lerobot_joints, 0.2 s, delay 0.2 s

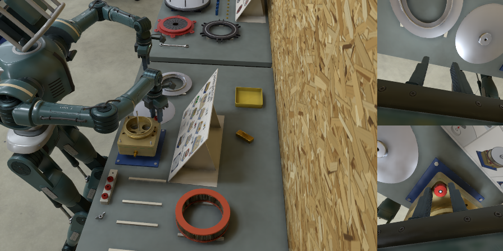R joints 87 3 -95 76 -92 85 -159, 469 52 934, 0 0 -100, 79 -62 1, 32. L joints 67 79 -64 118 88 -95 38, 372 361 982, 0 0 -100, 0 -100 0, 43. Torso joints 413. Base. Camera 743 -1135 2019, -8 72 -68, 99 10 -1
{"right_j1.pos": 87.1, "right_j2.pos": 3.2, "right_j3.pos": -94.7, "right_j4.pos": 75.8, "right_j5.pos": -91.9, "right_j6.pos": 84.6, "right_j7.pos": -159.0, "right_grip.pos": 29, "left_j1.pos": 66.8, "left_j2.pos": 78.7, "left_j3.pos": -63.9, "left_j4.pos": 117.9, "left_j5.pos": 87.7, "left_j6.pos": -95.2, "left_j7.pos": 38.0, "left_grip.pos": 39, "t1.pos": 413.0, "forward.pos": 0.0, "left.pos": 0.0, "turn_left.pos": 0.0}

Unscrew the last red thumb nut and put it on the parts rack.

{"right_j1.pos": 86.9, "right_j2.pos": 3.0, "right_j3.pos": -94.5, "right_j4.pos": 75.4, "right_j5.pos": -92.0, "right_j6.pos": 84.9, "right_j7.pos": -137.0, "right_grip.pos": 29, "left_j1.pos": 66.8, "left_j2.pos": 78.7, "left_j3.pos": -63.9, "left_j4.pos": 117.9, "left_j5.pos": 87.7, "left_j6.pos": -95.2, "left_j7.pos": 38.0, "left_grip.pos": 39, "t1.pos": 413.0, "forward.pos": 0.1, "left.pos": 0.1, "turn_left.pos": 0.0}
